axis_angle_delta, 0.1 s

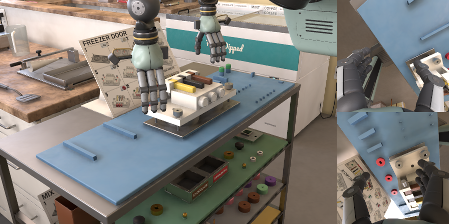R 558 -175 183, -1 2 -100, -94 33 1, 109, tips 0 -65 145, 23 63 147, 0 61 147, -23 63 147. L 403 300 203, 1 0 -100, 82 -58 1, 98, tips 0 59 145, 23 -58 147, 0 -57 147, -23 -58 147. Base. Camera -230 930 566, 61 -67 -42, -75 -66 -4

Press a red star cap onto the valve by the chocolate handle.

right position: 1.8 0.3 -1.0; rotation: 0.01 0.02 -1.00 21.5; gripper: 9.2; thumb: 0.0 0.7 0.0; index: 0.0 -1.0 0.0; middle: 0.0 -1.1 0.0; ring: 0.0 -1.0 0.0
left position: 0.0 0.0 0.0; gripper: 9.9; thumb: 0.0 0.0 0.0; index: 0.0 0.0 0.0; middle: 0.0 0.0 0.0; ring: 0.0 0.0 0.0
base: 0.0 0.0 0.0
